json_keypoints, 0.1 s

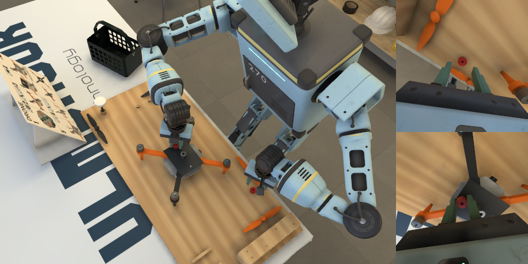R 434 -79 856, 0 0 -100, -71 71 0, 24. L 273 213 818, -1 0 -100, 42 -91 0, 48. Base. Camera 815 453 1946, -37 -41 -83, -81 59 7
{"right": {"points": [434.8, -79.2, 976.2, 450.1, -94.8, 856.2, 418.8, -63.4, 856.3]}, "left": {"points": [273.7, 213.5, 937.7, 287.3, 182.2, 817.7, 258.6, 244.1, 817.7]}, "base": [0.0, 0.0, 0.000]}

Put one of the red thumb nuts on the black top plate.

{"right": {"points": [434.8, -79.3, 974.2, 444.6, -96.0, 854.2, 424.4, -62.3, 854.3]}, "left": {"points": [273.5, 213.9, 937.8, 287.1, 182.4, 817.9, 258.5, 244.4, 817.8]}, "base": [-0.2, 0.1, 0.000]}
